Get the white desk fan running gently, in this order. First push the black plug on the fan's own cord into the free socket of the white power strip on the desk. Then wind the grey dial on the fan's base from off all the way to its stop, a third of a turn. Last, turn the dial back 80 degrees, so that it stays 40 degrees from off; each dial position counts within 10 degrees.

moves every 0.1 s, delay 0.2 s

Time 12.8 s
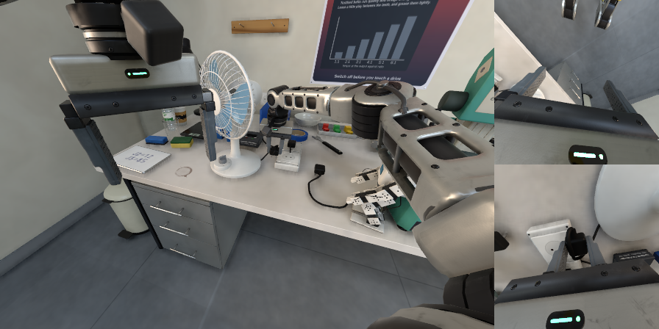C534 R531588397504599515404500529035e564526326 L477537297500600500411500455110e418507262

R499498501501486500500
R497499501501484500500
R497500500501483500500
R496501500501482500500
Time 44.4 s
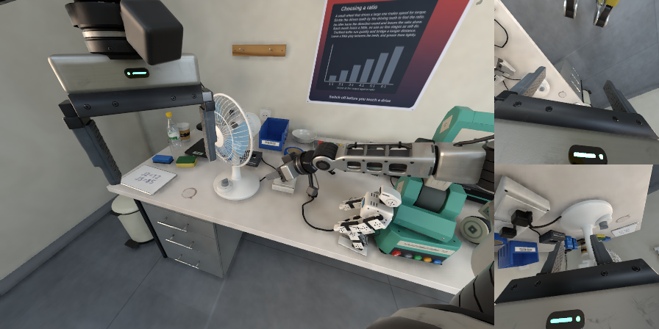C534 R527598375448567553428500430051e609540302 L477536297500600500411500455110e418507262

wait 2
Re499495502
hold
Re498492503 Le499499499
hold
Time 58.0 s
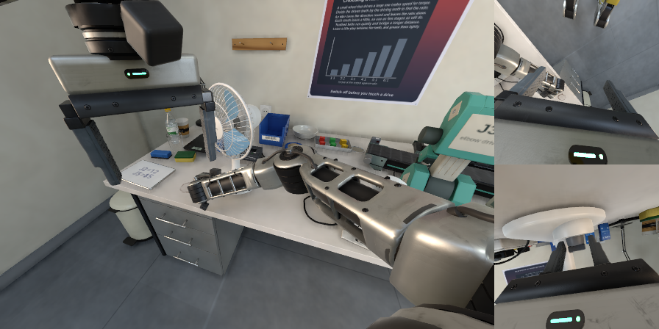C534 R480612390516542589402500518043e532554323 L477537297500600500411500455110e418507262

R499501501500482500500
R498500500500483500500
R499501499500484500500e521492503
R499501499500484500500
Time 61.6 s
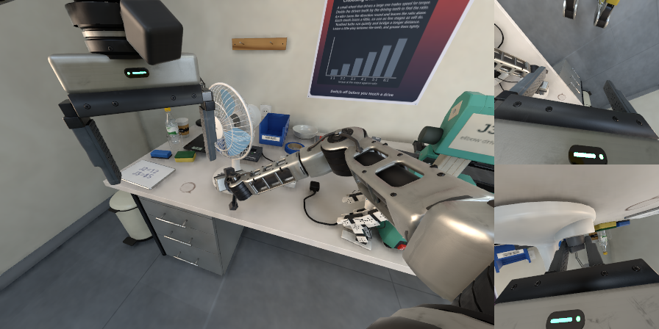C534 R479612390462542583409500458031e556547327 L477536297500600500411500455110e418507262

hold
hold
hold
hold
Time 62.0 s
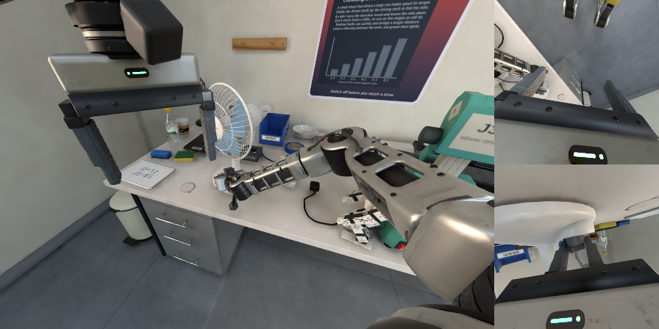C534 R479612390462542583409500458031e556547327 L477536297500600500411500455110e418507262

hold
hold
hold
hold
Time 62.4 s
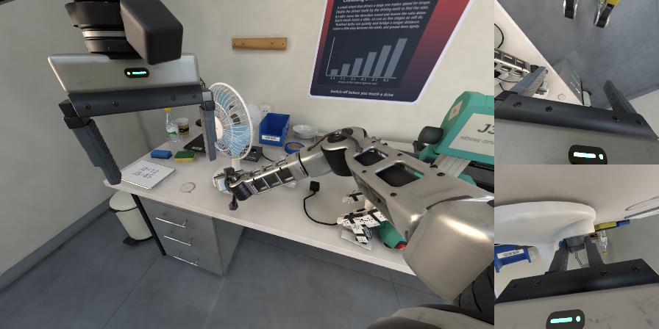C534 R479612390462542583409500458031e556547327 L477536297500600500411500455110e418507262

hold
hold
hold
hold
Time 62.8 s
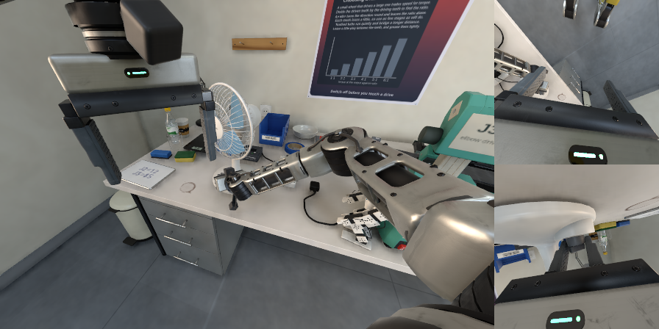C534 R479612390462542583409500458031e556547327 L477536297500600500411500455110e418507262

hold
hold
hold
hold
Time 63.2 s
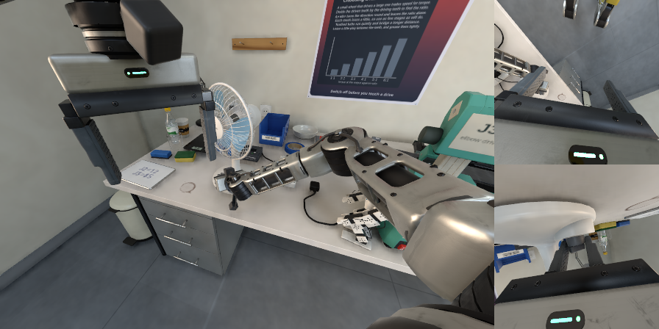C534 R479612390462542583409500458031e556547327 L477536297500600500411500455110e418507262

hold
hold
hold
hold
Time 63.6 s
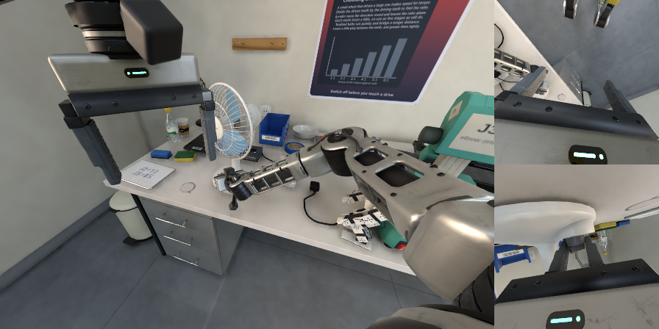C534 R479612390462542583409500458031e556547327 L477536297500600500411500455110e418507262

hold
hold
hold
hold
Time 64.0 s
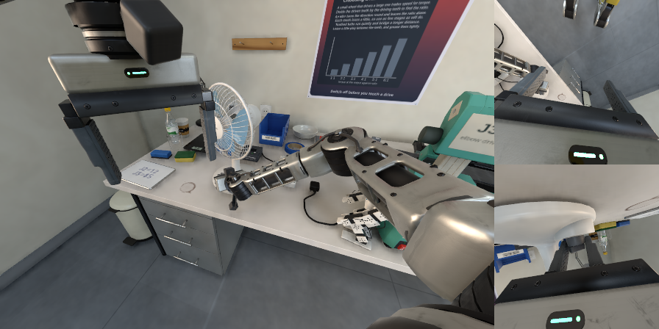C534 R479612390462542583409500458031e556547327 L477536297500600500411500455110e418507262

hold
hold
hold
hold
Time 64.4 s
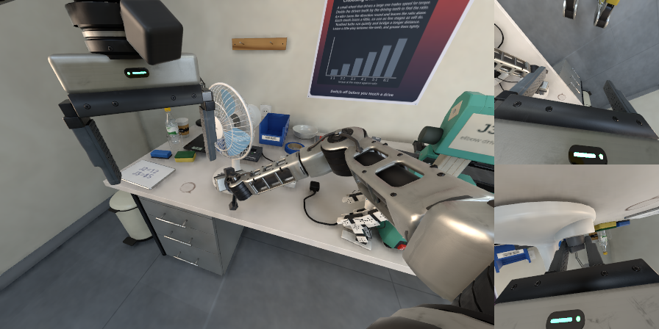C534 R479612390462542583409500458031e556547327 L477536297500600500411500455110e418507262

hold
hold
hold
hold
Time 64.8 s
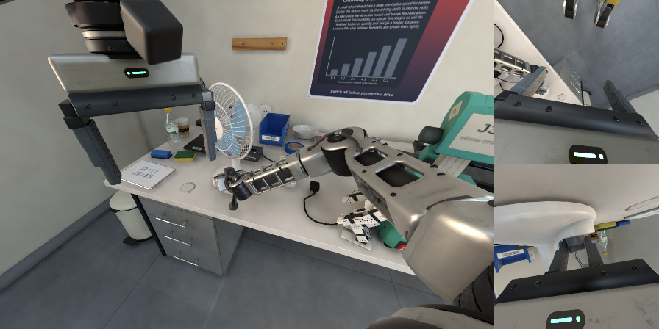C534 R479612390462542583409500458031e556547327 L477536297500600500411500455110e418507262

hold
hold
hold
hold
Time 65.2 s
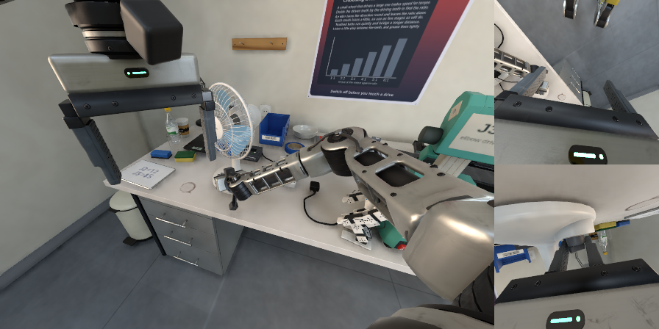C534 R479612390462542583409500458031e556547327 L477536297500600500411500455110e418507262

hold
hold
hold
hold
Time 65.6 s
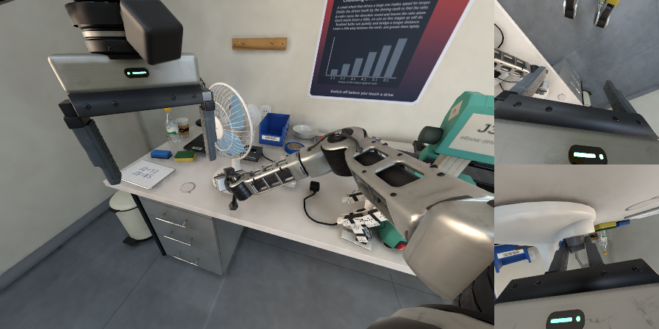C534 R479612390462542583409500458031e556547327 L477536297500600500411500455110e418507262

hold
hold
R500500500500500500515
R500500500500500500509
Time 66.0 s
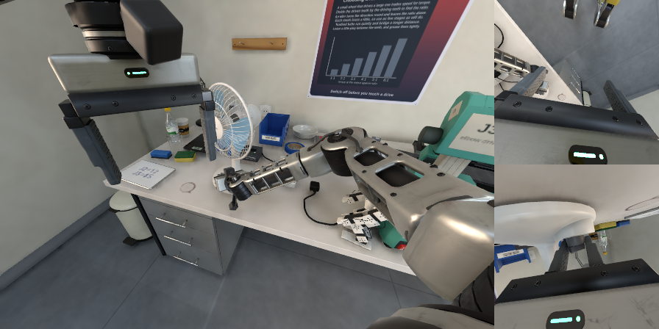C534 R479612390462542583409500458031e556547327 L477536297500600500411500455110e418507262

hold
R500500500500497500500
R499500499500493500500
R500500499500490500500e509496500
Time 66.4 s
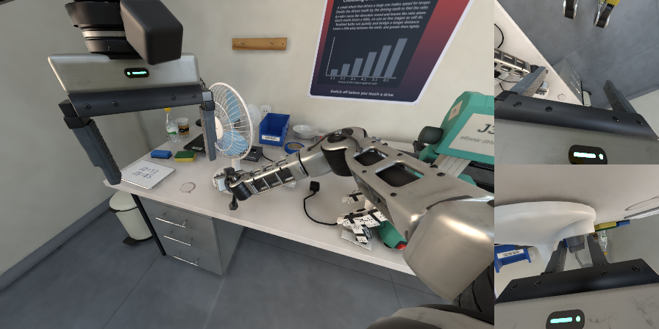C534 R479612390462542583409500458040e556547327 L477536297500600500411500455110e418507262

R500500500500490500500
R500500500500493500500
hold
R500500500500499500500
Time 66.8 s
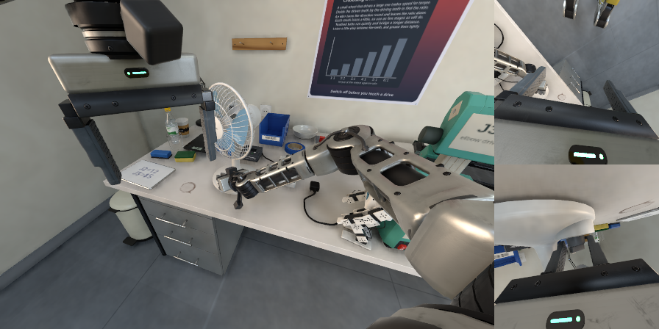C534 R479612390452542577415500447040e560546327 L477536297500600500411500455110e418507262

R499500500500499500496
hold
R500500500500500500496
hold
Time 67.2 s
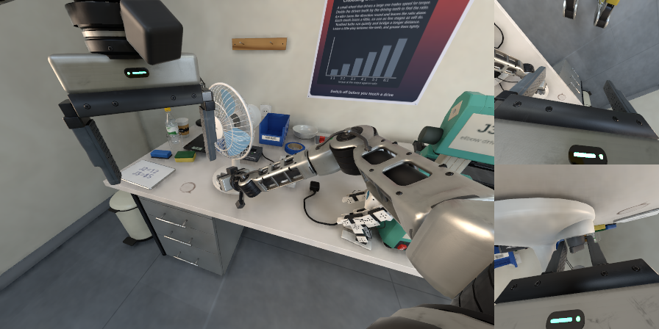C534 R479612390450542576417500445036e561546327 L477536297500600500411500455110e418507262

R500500500500500500496
hold
R500500500500500500496
hold
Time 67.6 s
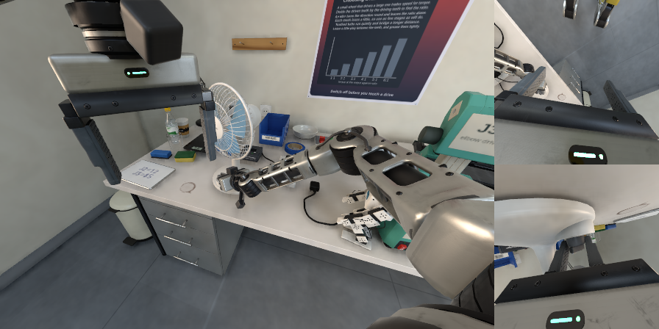C534 R479612390450542576417500445031e561546327 L477536297500600500411500455110e418507262

hold
hold
hold
R500500500500504500500
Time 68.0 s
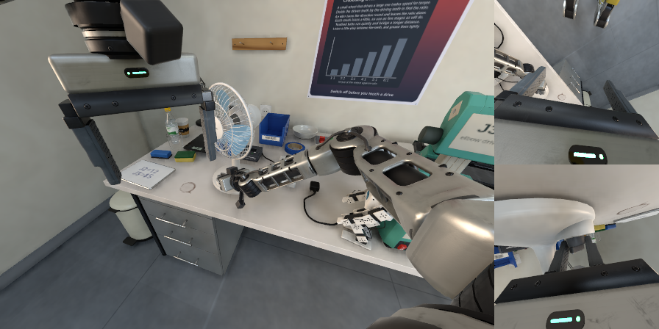C534 R479612390450542576417500445031e561546327 L477536297500600500411500455110e418507262

R500500500500508500500
R500500500500509500500
R500500500500510500500
R500499500500512500500
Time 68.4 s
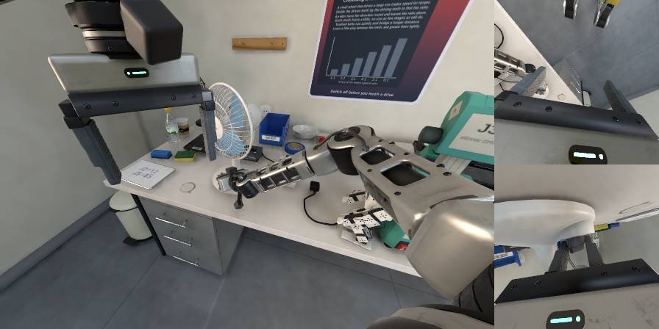C534 R479612390455542578414500450031e559546327 L477536297500600500411500455110e418507262

R500499500500513500500
R500499501500513500500e482501500
R500499501500514501500
R501499501500515501500
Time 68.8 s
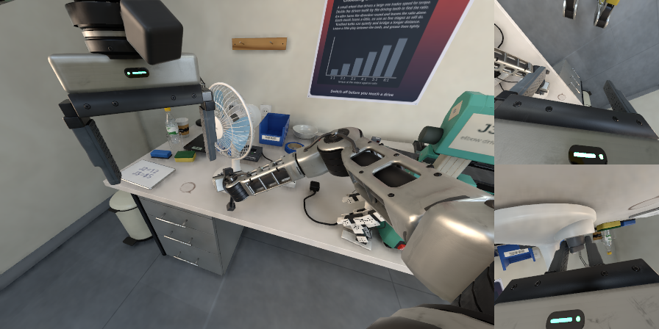C534 R479612390469542585406500466031e553548327 L477536297500600500411500455110e418507262

R501499501501516500500
R501499501501516500500
R501499500500516500500e475505496
R501499500500515500500
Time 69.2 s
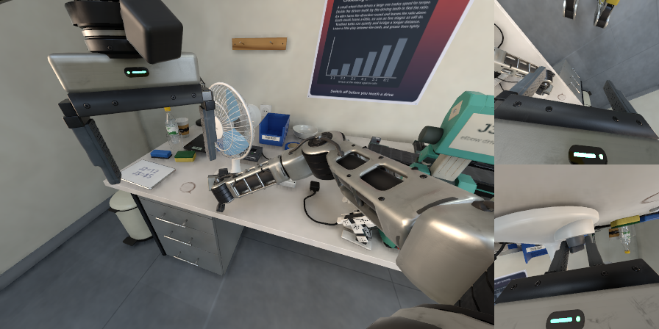C534 R480612390489542590401500488031e545550326 L477536297500600500411500455110e418507262

R501499500500515500500
R500499500501515500500
R500499500501515500500
R500499500500514500500
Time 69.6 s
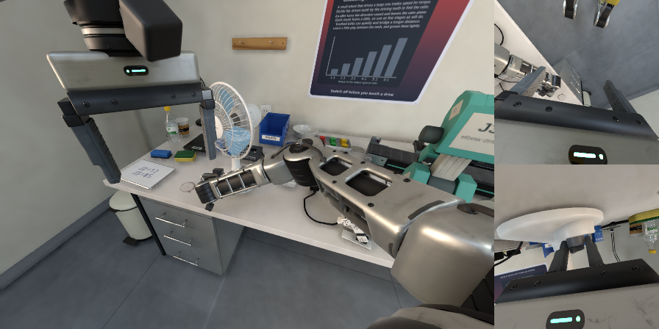C534 R480611390511543590401500512031e534552324 L477536297500600500411500455110e419507262

R500499500500513500500
R500499500501512500500
R500499500501511500500
R500499501500509500500
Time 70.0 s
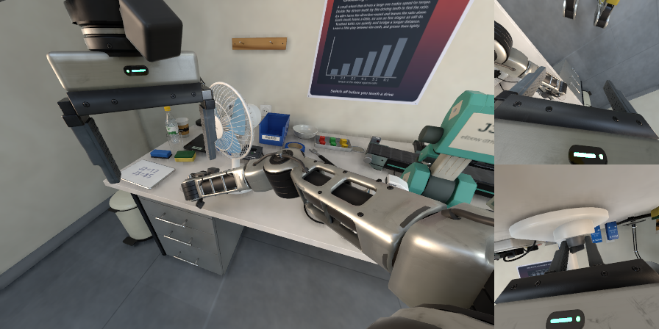C534 R480611390531543585406500534031e524556319 L477536297500600500411500455110e419507262

R500499501500507500500
R499499500501504500500
R499499500
hold
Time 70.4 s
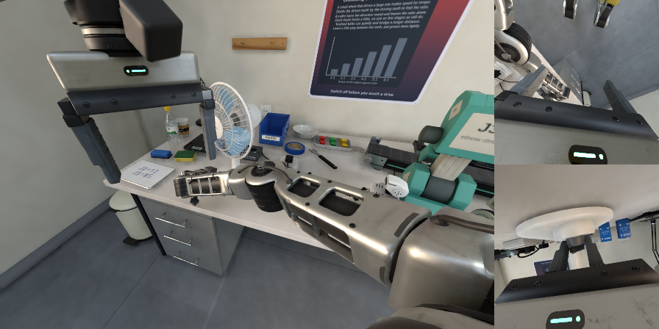C534 R480611390543543580412500547032e515559314 L477536297500600500411500455110e419507262

hold
hold
hold
hold
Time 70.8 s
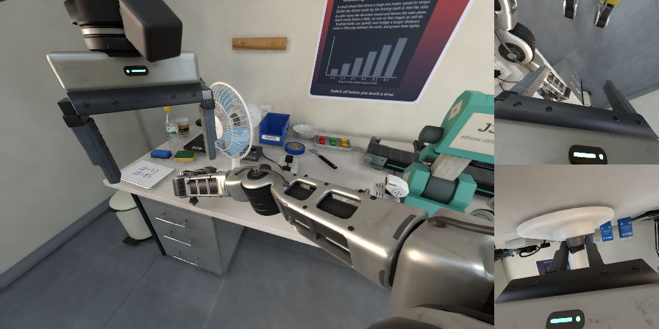C534 R481611390544542579413500549031e513560313 L477536297500600500411500455110e419507262

hold
hold
hold
hold
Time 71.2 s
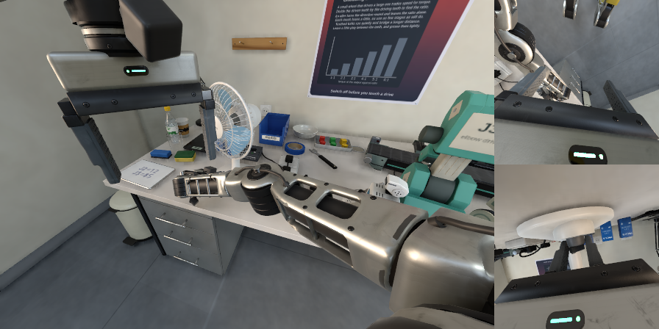C534 R481611390544542579413500549031e513560312 L477536297500600500411500455110e419507262

hold
hold
R499499501500496500500
R499499501500492500500
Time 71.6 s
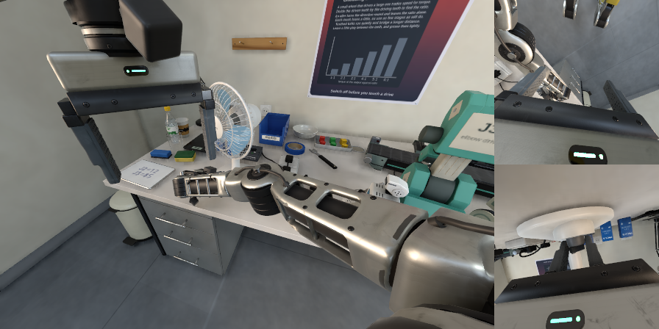C534 R481611390544542579413500549031e513560312 L477536297500600500411500455110e418507262

R499500501500490500500
R498500501500489500500e522490512
R498500501500487500500
R498500500500486500500
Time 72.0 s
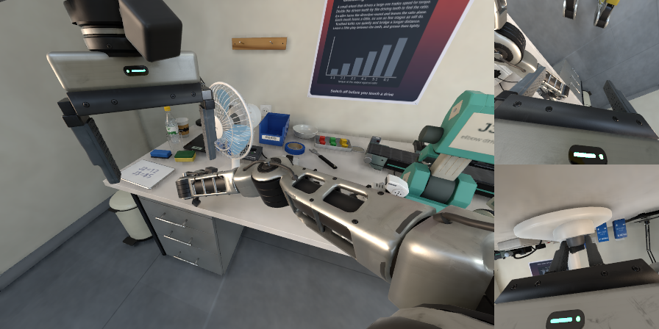C534 R480611390537542583409500541031e520558317 L477536297500600500411500455110e418507262

R498500501500485500500
R498500501500484500500
R498500501500483500500e524489510
R498500501500483500500
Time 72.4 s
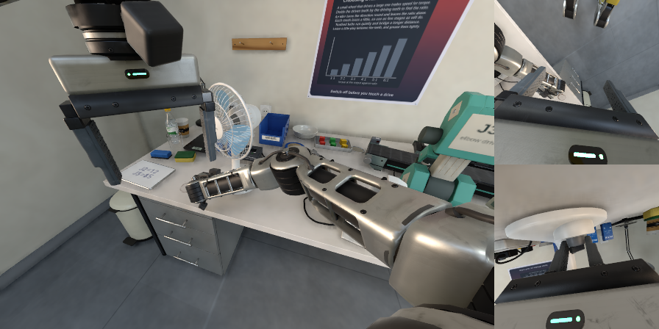C534 R480612390520542588402500522031e530555322 L477537297500600500411500455110e418507262

R498500501500482500500
R498500500500482500500
R499500500500482500500
R498499500500482500500e523491503
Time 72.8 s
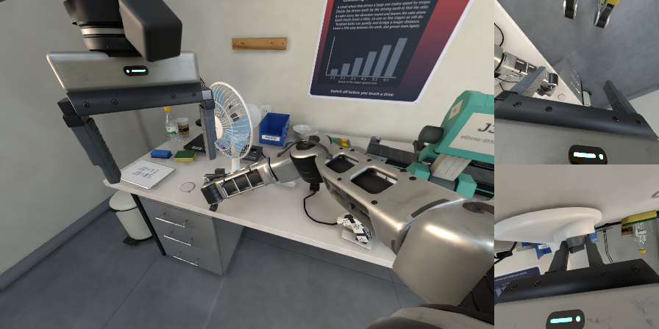C534 R480611390497542590400500497031e541550326 L477536297500600500411500455110e418507262

R498499500500482500500
R498499500500483500500
R499499500501483501500
R499499500501483501500
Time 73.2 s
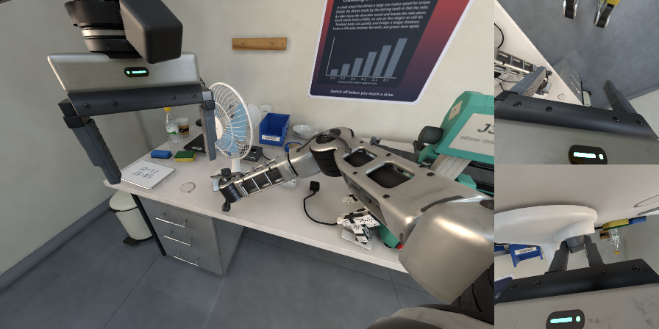C534 R479612390473543586405500470031e551547327 L477536297500600500411500455110e418507262

R499499500500484500500e516496499
R499499500500485500500
R499499500500486500500
R500499500500487500500
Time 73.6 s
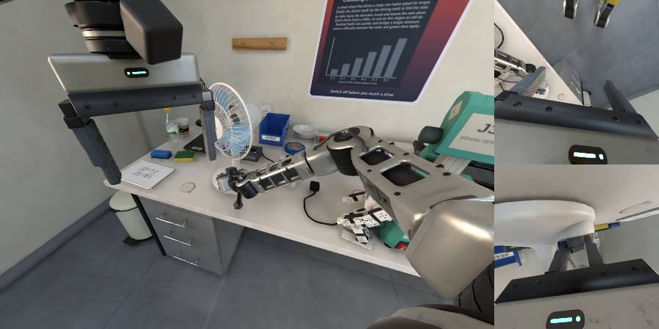C534 R479612390451542576416500446031e560546327 L477536297500600500411500455110e418507262

R500500500500488500500
R500499499500489500500
R500499499500490501500
R501499500500492500500
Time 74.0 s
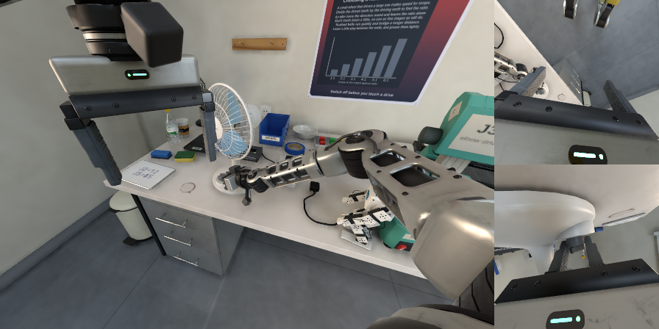C534 R478612390436542564429500430031e566549326 L477537297500600500411500455110e418507262

R501499500500496500500
hold
hold
hold
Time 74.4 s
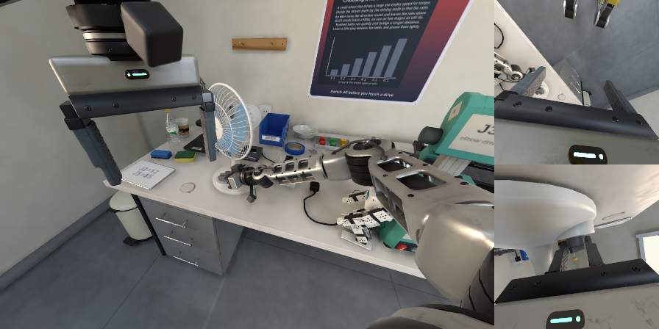C534 R478612389429543556438500422031e569552324 L477537297500600500411500455110e418507262

hold
hold
hold
hold
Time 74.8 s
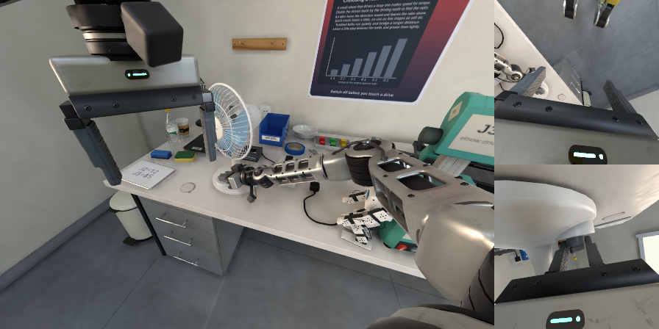C534 R478612390429543556438500422031e569553324 L477537297500600500411500455110e418507262

hold
hold
hold
hold
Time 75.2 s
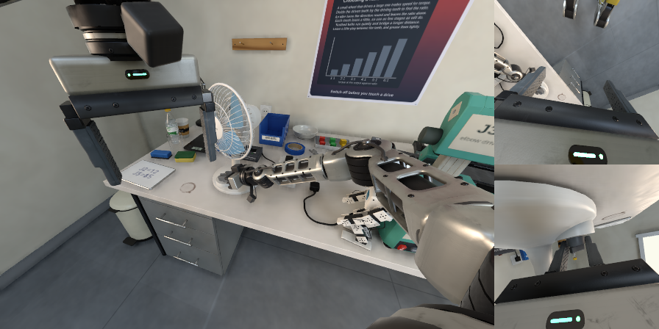C534 R478612390429542556438500422031e569553324 L477537297500600500411500455110e418507262

R501499500500500500514
R501499500500500500510
hold
hold
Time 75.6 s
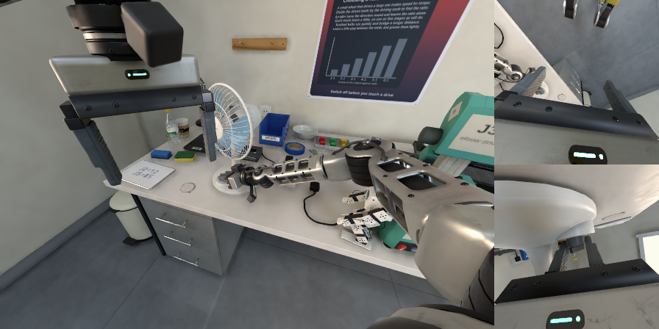C534 R478612390429542556438500422031e570552324 L477537297500600500411500455110e418507262

hold
hold
hold
hold
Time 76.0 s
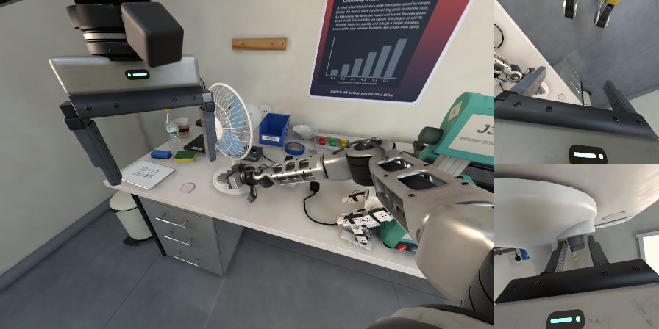C534 R479612390429542556438500422041e570552324 L477537297500600500411500455110e418507262

hold
hold
hold
hold
